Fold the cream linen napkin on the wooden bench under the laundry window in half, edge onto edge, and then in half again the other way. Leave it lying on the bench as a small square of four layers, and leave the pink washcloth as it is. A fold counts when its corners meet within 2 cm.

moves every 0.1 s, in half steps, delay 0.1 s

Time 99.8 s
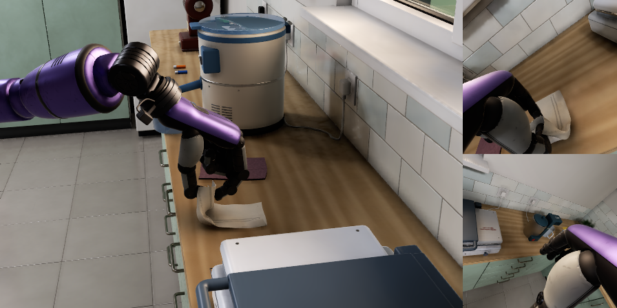C524 R434557350501600500581500442168t526481716i537682718m507683719r478684713l451681680e341527278 L488657549493600498404492473000t529433696i532409699m511421609r482425598l461426589e347610584

L541482517494498520500
L516486508
L498494503501500498500
hold
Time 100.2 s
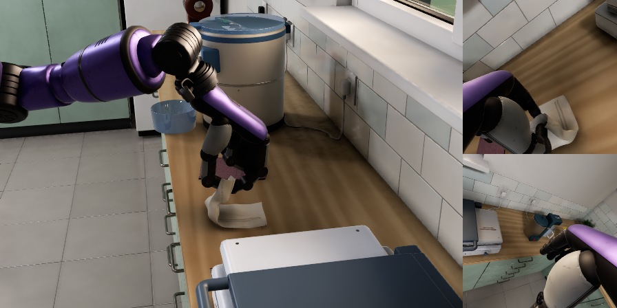C524 R434557350500600500581500442168t526481716i537682718m507683719r478684713l451681680e341528279 L493654551482598495406481473000t529433696i532409699m511421609r482425598l461426589e360606586

hold
hold
hold
L514506504496488510500
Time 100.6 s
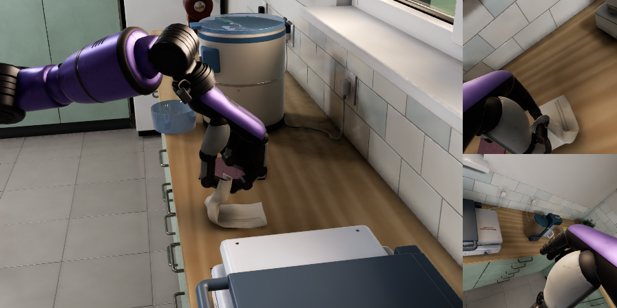C524 R434557350500600500581500442168t526481716i537682718m507683719r478684713l451681680e341528279 L494654551483598495405482473000t529433696i532409699m511421609r482425598l461426589e359606586

L532514509493478519500
L544518509491474522500
L541518507492476521500
L533514504494480513500
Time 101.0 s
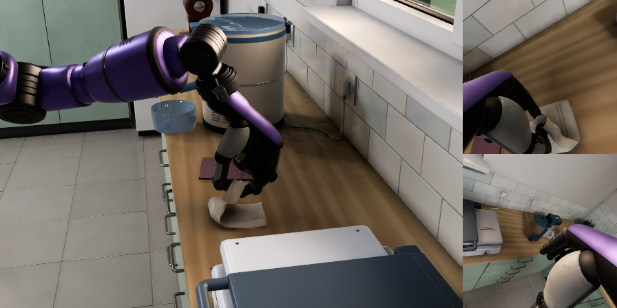C524 R434557350500600500581500442168t526481716i537682718m507683719r478684713l451681680e341528278 L501659551468593483417463457000t529433696i532409699m511421609r482425598l461426589e377605582

L529512502498482503500
L528516501500482500500
L529518499500482500500
L528520496500484500500
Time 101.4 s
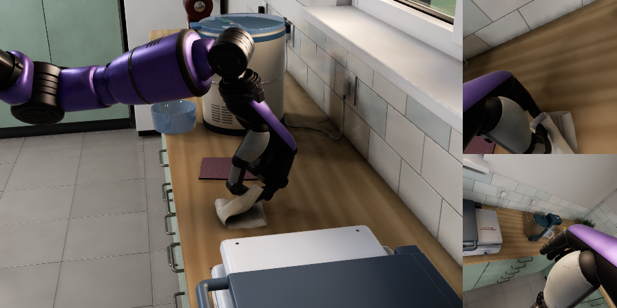C524 R434557350500600500581500442168t526481716i537682718m507683719r478684713l451681680e341528279 L507662551466591478424460449000t529433696i532409699m511421609r482425598l461426589e386605578

L524516496500484500500
L513510499
hold
hold
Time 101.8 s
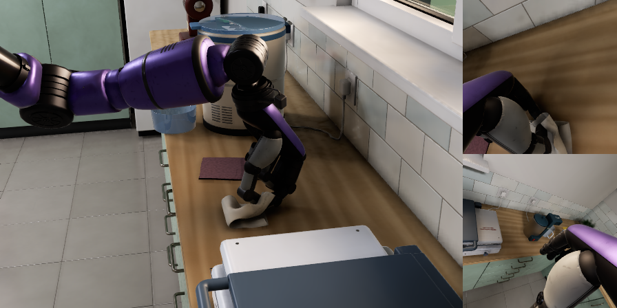C524 R434557350500600500581500442168t526481716i537682718m507683719r478684713l451681680e341528279 L511665550467591475429458444000t529433696i532409699m511421609r482425598l461426589e390605575

hold
hold
hold
hold
L497498501t503482492i504519489
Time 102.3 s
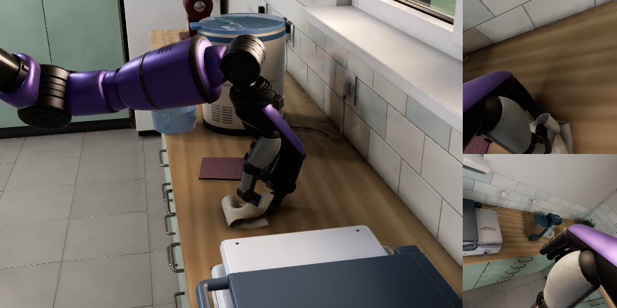C524 R434557350500600500581500442168t526481716i537682718m507683719r478684713l451681680e341528279 L511665550468592475428460443000t529433696i532409699m511421609r482425598l461426589e389605576

L499496502t501492496i501507494m500501503r500501503l501501503
L500496500500502500500t500510500i498485499m500505510r500504511l502504509
L500496500t499522503i497476501m499500513r500502511l501503508
L499496502500502500500t499523503i497480500m500500510r500501506l501503510
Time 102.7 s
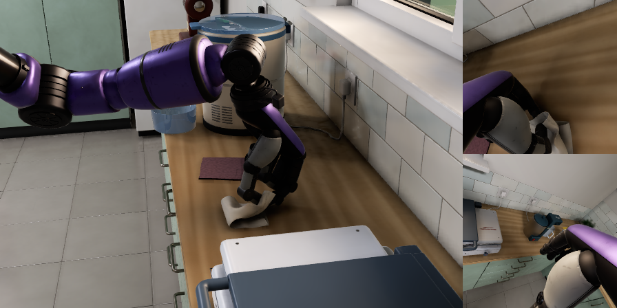C524 R434557350500600500581500442168t526481716i537682718m507683719r478684713l451681680e341528279 L511664550468591476428460444007t529443696i530394698m511425619r483428608l462430597e390605576

L501496503499502497500i498487500m500500505r500500504l501502507
L501496503499502497500t500503500m500500504r500500504
L499496502500502500500t500500499m499500506r500500504
L499496502500502500500i500499500r500501503
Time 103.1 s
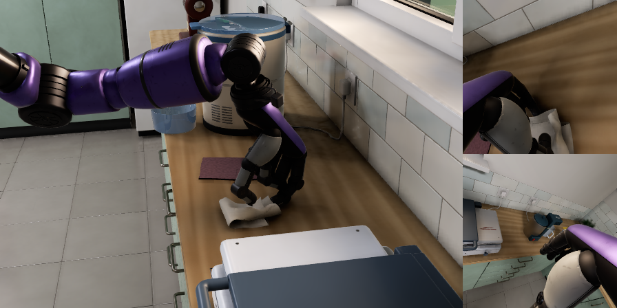C524 R434557350500600500581500442168t526481716i537682718m507683719r478684713l451681680e341528279 L512664551468592476426460445027t528455697i529381698m511424627r483428613l463432604e390605576

L499496502t500499499m500500503r500501502
L499496502501502498500r500501502
L499496502
L499496502500502500500
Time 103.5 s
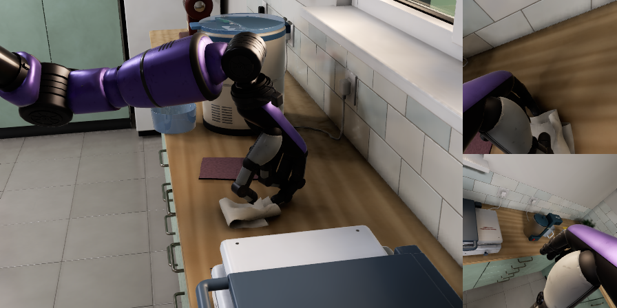C524 R434557350500600500581500442168t526481716i537682718m507683719r478684713l451681680e341528279 L512663551468592477425461446026t528455696i529381698m511424630r483430616l463432604e390604576

L499496502500502500500
hold
hold
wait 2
L490494505499508502500
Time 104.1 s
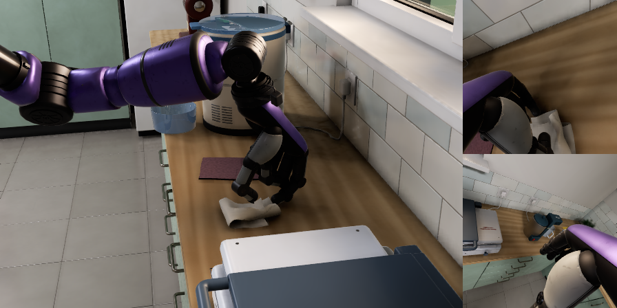C524 R434557350500600500581500442168t526481716i537682718m507683719r478684713l451681680e341528279 L512663551468592478425461447026t528455696i529381698m511424630r483430616l463432604e390604577

L482490510498514503500
L476494511497516501500
L476504511497514501500
L484512507499510502500
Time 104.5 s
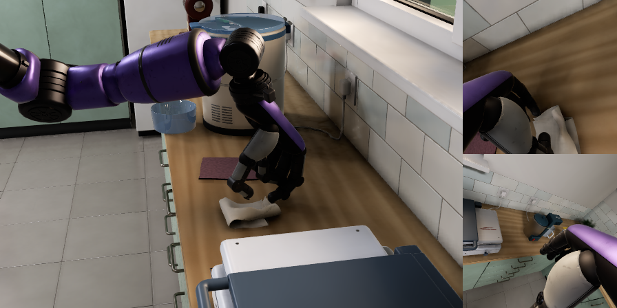C524 R434557350500600500581500442168t526481716i537682718m507683719r478684713l451681680e341527279 L509662553465592480420460455026t528455696i529381698m511424630r483430616l463432604e387603579

L493514503500506500500
L496512500
L493506500
L488502500
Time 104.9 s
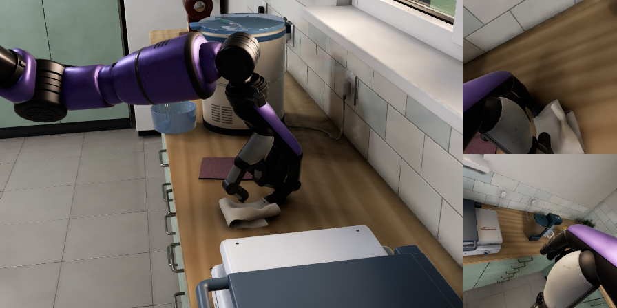C524 R434557350500600500581500442168t526481716i537682718m507683719r478684713l451681680e341528279 L508664554464592482419460458026t528455696i529382697m511424630r483430616l463432604e385603580

L484502499
L482500498499500502500
L485500498
L489500498
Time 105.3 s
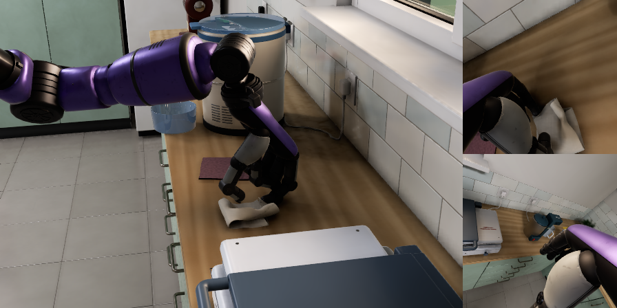C524 R434557350500600500581500442168t526481716i537682718m507683719r478684713l451681680e341527279 L505664554465592482419460458026t528455696i529381698m511424630r483430616l463432604e383604580

hold
hold
hold
L498492499
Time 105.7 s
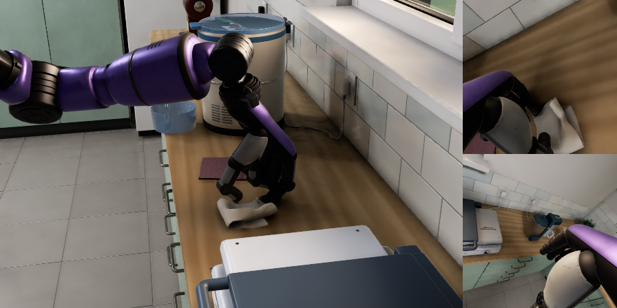C524 R434557350500600500581500442168t526481716i537682718m507683719r478684713l451681680e341528279 L504664553464592482419460458026t528455696i529381698m511424630r483430616l463432604e383604580

L500482500e530486498
L503474502501500498500
L507470504502500497500
L511468509502500494500
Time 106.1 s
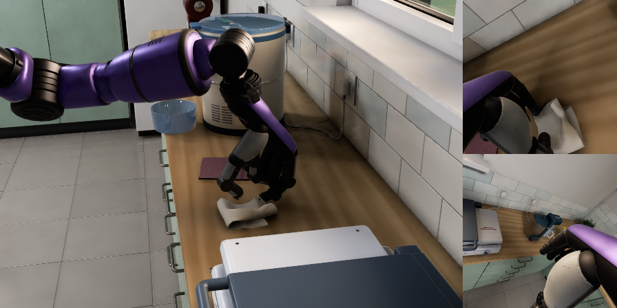C524 R434557350500600500581500442168t526481716i537682718m507683719r478684713l451681680e341527279 L505661554465592482419461457026t528455696i529381698m511424630r483430616l463432604e384602581

L515466514503500492500
L518466521506500487500
L516470524508502484500
L507482516506500490500
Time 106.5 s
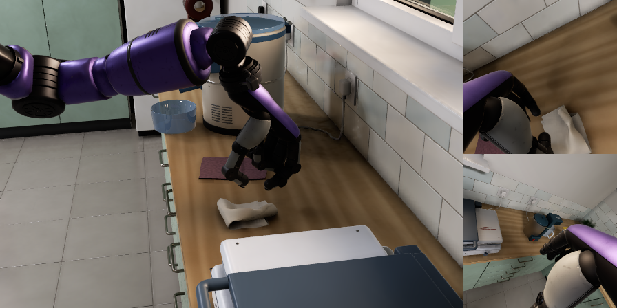C524 R434557350500600500581500442168t526481716i537682718m507683719r478684713l451681680e341527279 L509654557472595486416469456026t528455696i529381698m511424630r483430616l463432604e382601583

L501494506502500497500
L497502501500500500500
L497502501
hold
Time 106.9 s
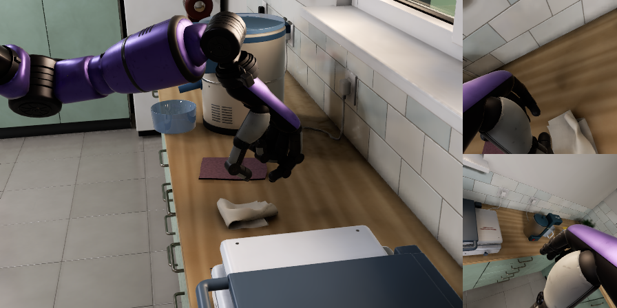C524 R434557350500600500581500442168t526481716i537682718m507683719r478684713l451681680e341527279 L510653559476596487415472456026t528455696i529381698m511424630r483430616l463432604e381602583

hold
hold
hold
L497498501
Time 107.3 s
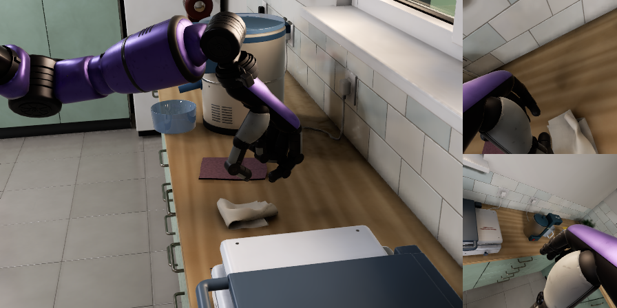C524 R434557350500600500581500442168t526481716i537682718m507683719r478684713l451681680e341527279 L510652559475596487415472456026t528455696i529381698m511424630r483430616l463432604e381601583

hold
hold
hold
L499500502500484500500t501492499i501508500
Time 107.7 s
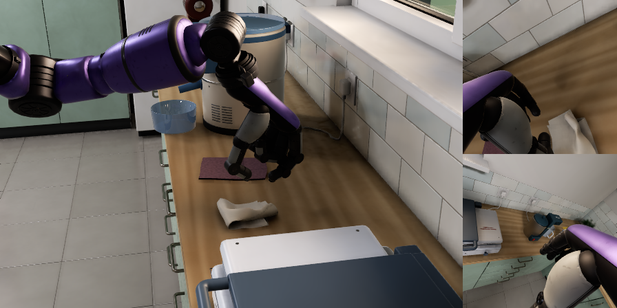C524 R434557350500600500581500442168t526481716i537682718m507683719r478684713l451681680e341527279 L510652559475596487415472456026t528455696i529381698m511424630r483430616l463432604e381601583

L502498504500468500500t501489499i501512500
L505498503500462500500t501490500i501512500
L503498502500464500500t500490500i501512500
L502500501500464500500t500493500i501505500
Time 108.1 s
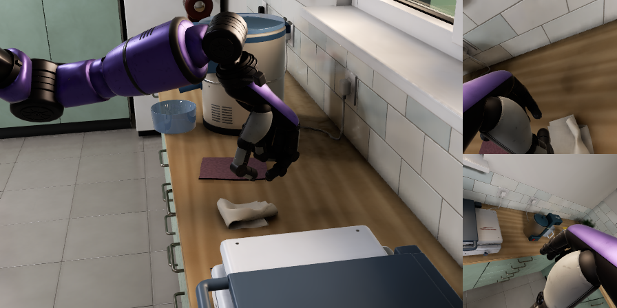C524 R434557350500600500581500442168t526481716i537682718m507683719r478684713l451681680e341527279 L512652559479596482427473438009t529443696i530393698m511424630r483430616l463432604e384604579

L502498501502464501500t500494500i501505500e545502474
L502498501501464503500t500504499i500503498r500500499
L502498501501464503500t500499498i501510496m500500496r500499496l500499497
L500500500502464501500t500498500i500501500m499500501r499500500l500499500
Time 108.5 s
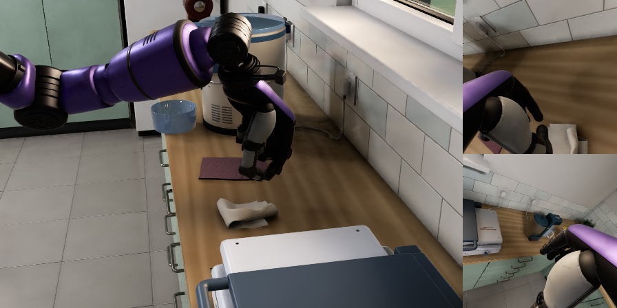C524 R434557350500600500581500442168t526481716i537682718m507683719r478684713l451681680e341527279 L513652559485596477447472420002t529440695i531399697m511424629r483430615l463432604e388607574

L498500499502464501500t500494499i501504499m499500499r500500499l500500499
L497502498499464502500t500499501i500497502m499499503r500500502l501500502
L497502498499464502500t500498499i501503499m499499500r500500499l501500500
L498504499501464503500t500501501i500498501m499499502r500500502l501500501
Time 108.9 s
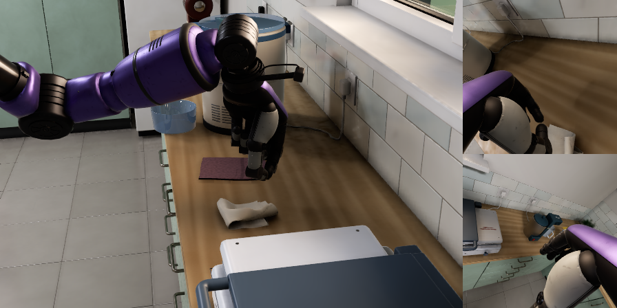C524 R434557350500600500581500442168t526481716i537682718m507683719r478684713l451681680e341527279 L513652559493596473472472408000t529435695i532401698m510424629r483429615l463432604e392611568

L497504498501464503500r500500501e548496469
L498504496501464503500i500498501l500500501e545470504
L497502498502468501500e539444539
L496502502501480503500i501500500m499500500e534450533
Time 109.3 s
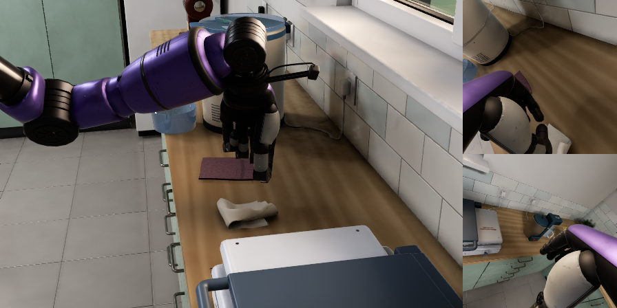C524 R434557350500600500581500442168t526481716i537682718m507683719r478684713l451681680e341527279 L513653558501596473499473404000t530436695i533400698m510423630r483429615l463432604e396607570

L496498502
hold
hold
L486514484504494500500i499500500e524476510
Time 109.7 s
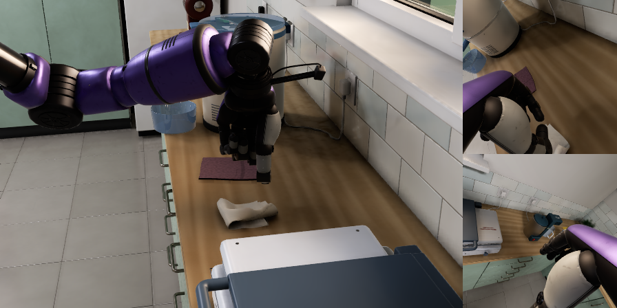C524 R434557350500600500581500442168t526481716i537682718m507683719r478684713l451681680e341527279 L513654558501596473504473404000t529436696i533400698m509423630r483429616l463432605e397604572

L474528470513486501500e528454527
L471536470518486502500e536452522
L482532479513488501500e544458509
L490530489507490504500i501500500e546472494
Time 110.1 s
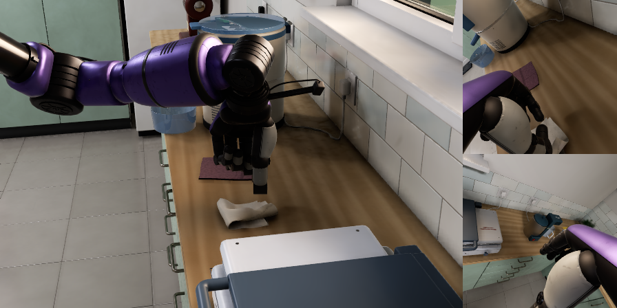C524 R434557350500600500581500442168t526481716i537682718m507683719r478684713l451681680e341527279 L509660554503599484513484402000t529436696i533400698m509424630r483429616l463432605e399595579

L495526497505494503500e543482484
L497520498502498504500e537486486
L496514500501500503500i499500500e531486489
L496508502e525494487
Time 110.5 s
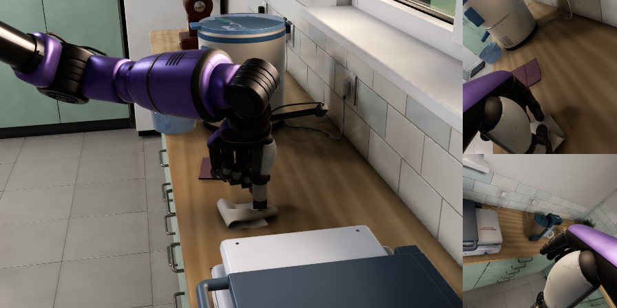C524 R434557350500600500581500442168t526481716i537682718m507683719r478684713l451681680e341527279 L509665553502600490518490402000t529436696i534400698m509424630r483429616l463432605e403591579

Li499500500m501500500e518500486
Li499500500
hold
hold
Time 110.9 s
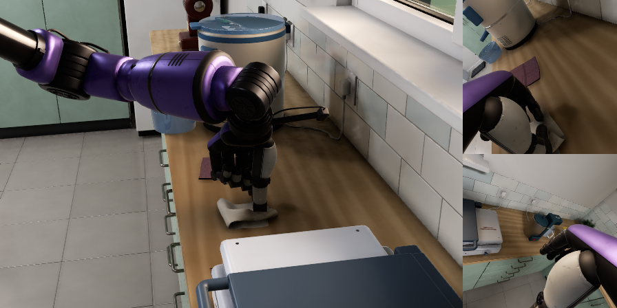C524 R434557350500600500581500442168t526481716i537682718m507683719r478684713l451681680e341527279 L509666553502599490518489402000t529436696i532400698m510424630r483429616l463432605e403591580

L497502498t500507500i499493500e527498484
L498504496t499516502i497485500m501500500e530490486
L500502496501500498500t499518502i497483500e532488487
L500498496t499511501e532486487
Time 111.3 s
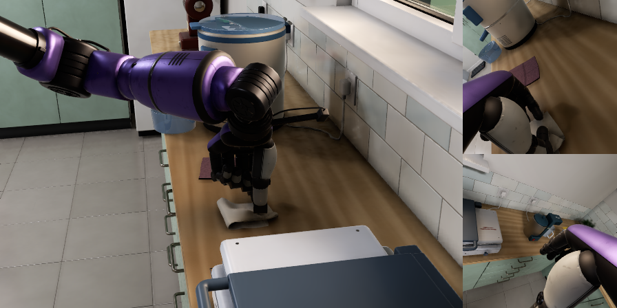C524 R434557350500600500581500442168t526481716i537682718m507683719r478684713l451681680e341527279 L509667552502599490518490402015t529447697i530389698m510424630r483429616l463432605e404588581

L498498496500500500500t500506499i498494500e532486487
L498498496t500501498e533486485
L499500497i499500500e533488485
L499498497e533488485
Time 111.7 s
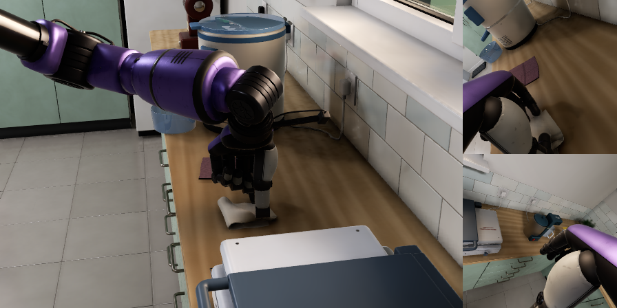C524 R434557350500600500581500442168t526481716i537682718m507683719r478684713l451681680e341527279 L509667551502600491518491402027t528456696i528380698m511424630r483429616l463432605e407584582

L498498496i500501500e531490484
L499498497e530492483
L499498497500502500500e531492481
L499498497i500501500e531492481
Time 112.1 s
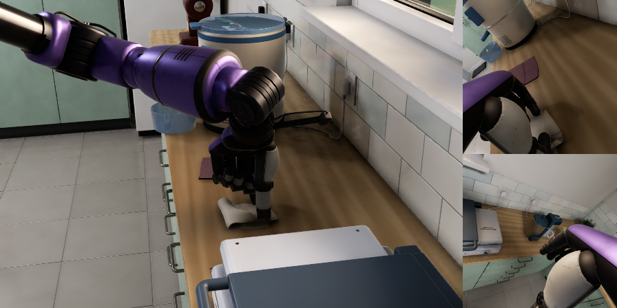C524 R434557350500600500581500442168t526481716i537682718m507683719r478684713l451681680e341527279 L510667550502600491518491402027t528455695i529381698m511424630r483429616l463432605e409580583

L499498497e531492481
L498498496e529496480
Le524504480
hold
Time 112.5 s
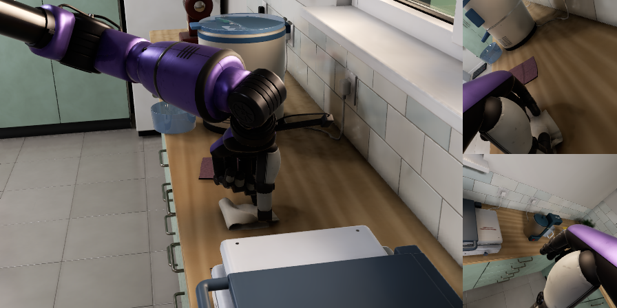C524 R434557350500600500581500442168t526481716i537682718m507683719r478684713l451681680e341527279 L510667548502600492518492402026t528455695i529381698m511424629r483429616l463432605e412576584

hold
hold
hold
hold
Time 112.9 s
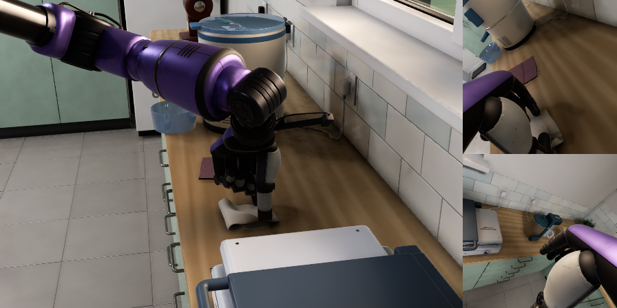C524 R434557350500600500581500442168t526481716i537682718m507683719r478684713l451681680e341527279 L511666548502600492517491402026t528455695i529381698m511424629r483429616l463432605e411576584

L494500506
hold
hold
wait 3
L495498504502498501500
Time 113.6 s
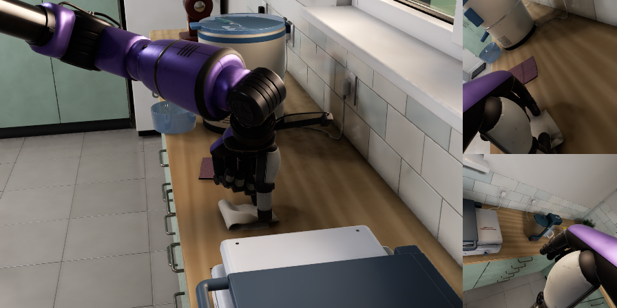C524 R434557350500600500581500442168t526481716i537682718m507683719r478684713l451681680e341527279 L510667548502600492517491402026t528455695i529381698m511424629r483429616l463432605e411576585

L496492500511498502500e541504465
L498484492519500503500e558496454
L501480487521500504500e561496448
L505482482512500503500e555500450
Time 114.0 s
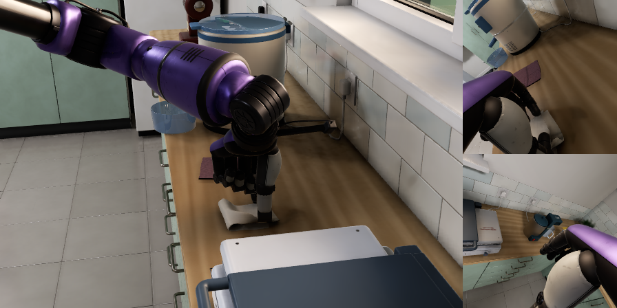C524 R434557350500600500581500442168t526481716i537682718m507683719r478684713l451681680e341527279 L510664547500600504518504402026t528455695i529381698m511424629r483429616l463432605e418572580

L507484481503502502500e544500459
L510482480497506501500e533498471
L506476487491514499500e518482495
L500470500488522497500
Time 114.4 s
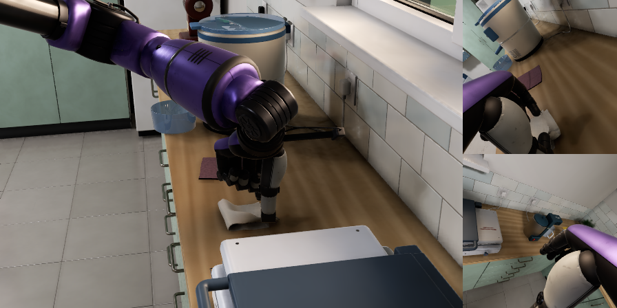C524 R434557350500600500581500442168t526481716i537682718m507683719r478684713l451681680e341527279 L513661543499600506513506401026t528455695i529381698m511424629r483429616l463432605e423567579

L493462515487528499500
L491460522486534500500
L492466528486532503500
L491474530489528503500e497404527
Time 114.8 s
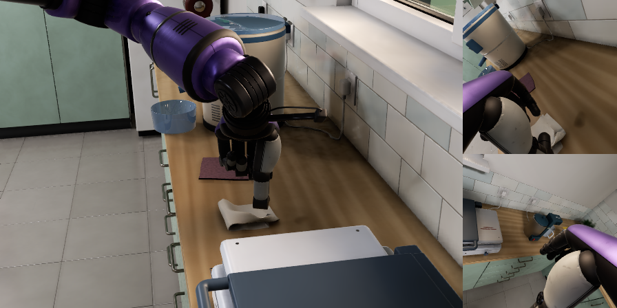C524 R434557350500600500581500442168t526481716i537682718m507683719r478684713l451681680e341527279 L512654545500600498490498401026t528455695i529381698m511424629r483429616l463432605e420544591

L491478530491526504500e507402511
L492478528493524503500
L492480524493522503500
L492482521493520503500e498466499
